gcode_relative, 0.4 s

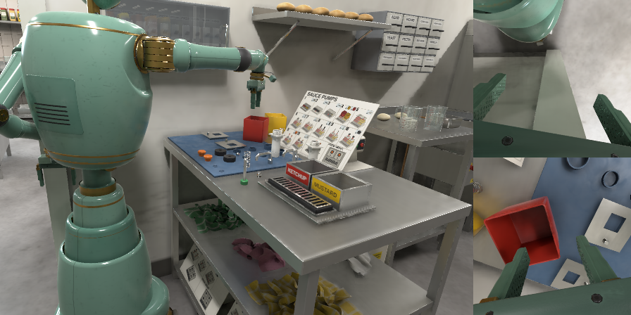R 593 -437 1029, 0 0 -100, -99 10 0, 59. L 70 263 710, 1 1 -100, -53 85 1, 110. Base. Camera -898 -790 1271, 91 26 -32, 29 -95 5

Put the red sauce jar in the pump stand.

M100 (base) 0.4 1.1 0.6
